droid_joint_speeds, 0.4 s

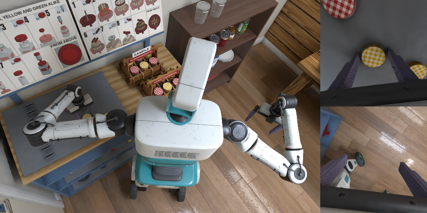R joints -60 56 81 132 -91 113 -141, 190 -484 1007, 0 0 -100, -50 -86 0, 128. L joints 96 105 -120 115 83 -73 50, 240 484 846, -10 -7 -99, 63 -78 -1, 70. Torso joints 407. Base. Camera -311 116 2054, 48 -5 -88, 4 -100 8

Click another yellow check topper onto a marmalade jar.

[0.00, 0.00, 0.00, 0.00, 0.00, 0.00, 0.00, 0.00, 0.00, 0.00, 0.00, 0.00, 0.00, 0.00, 0.00, 0.40, 0.000, 0.000, 0.000, 0.000]
